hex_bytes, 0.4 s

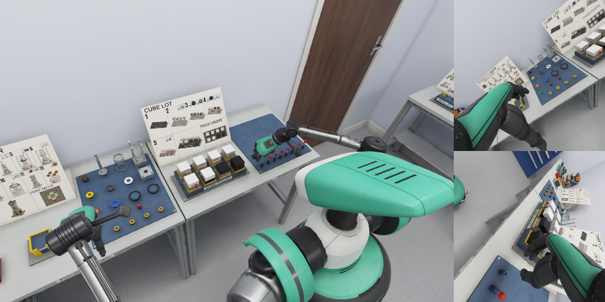R 220 910 838, -4 92 39, -89 14 -44, 25, tips 15 26 124, 24 67 126, 6 67 125, -10 40 66, -22 39 59. L -310 684 324, 0 100 -1, 51 -1 -86, 96, tips 15 12 123, 21 -106 124, 4 -106 125, -13 -107 122, -28 -104 102. Base. Camera 1017, 4 72 69, 100 -6 0

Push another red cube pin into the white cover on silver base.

77753B8BB70DA7F9E1BCC800800800800800800800800800800800800800800800800800800800800800000800800800800800800800800800800800800800800800800800800
